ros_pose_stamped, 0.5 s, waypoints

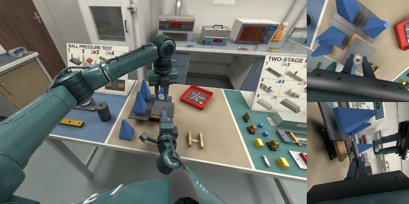R 483 37 105, 98 18 -5, 6 -1 100, 6. L 528 59 173, 1 0 -100, 34 -94 0, 26. Base. Camera 112 16 515, 73 14 -67, 18 -98 0
right_pose: {position: {x: 0.4828, y: 0.0373, z: 0.1051}, orientation: {x: 0.469, y: 0.555, z: 0.532, w: 0.435}}
right_gripper: {position: 0.0057}
left_pose: {position: {x: 0.5281, y: 0.0587, z: 0.1727}, orientation: {x: 0.985, y: 0.175, z: 0.005, w: 0.001}}
left_gripper: {position: 0.0264}
base: {forward: 0.0000, left: 0.0000, turn_left: 0.000}

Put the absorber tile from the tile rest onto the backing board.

right_pose: {position: {x: 0.4879, y: 0.0503, z: 0.1032}, orientation: {x: 0.467, y: 0.554, z: 0.534, w: 0.436}}
right_gripper: {position: 0.0000}
left_pose: {position: {x: 0.5278, y: 0.0587, z: 0.1731}, orientation: {x: 0.985, y: 0.175, z: 0.005, w: 0.002}}
left_gripper: {position: 0.0215}
